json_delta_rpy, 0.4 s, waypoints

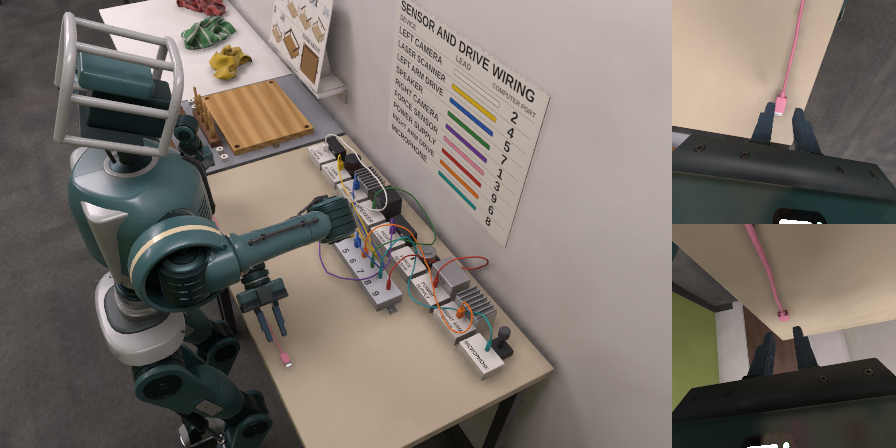R 214 -177 52, 0 -77 -63, 100 1 -1, 25. L 217 434 52, 0 1 -100, -100 2 0, 25. Base. Camera -12 -936 1167, 33 64 -70, 89 -46 0

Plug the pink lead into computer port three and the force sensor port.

{"right": {"position": {"x": 1.0, "y": -35.8, "z": -30.2}, "rotation": {"roll": 0.0, "pitch": 0.0, "yaw": -0.5}}, "left": {"position": {"x": 5.6, "y": 23.5, "z": -33.9}, "rotation": {"roll": -0.3, "pitch": 0.6, "yaw": 0.0}}}
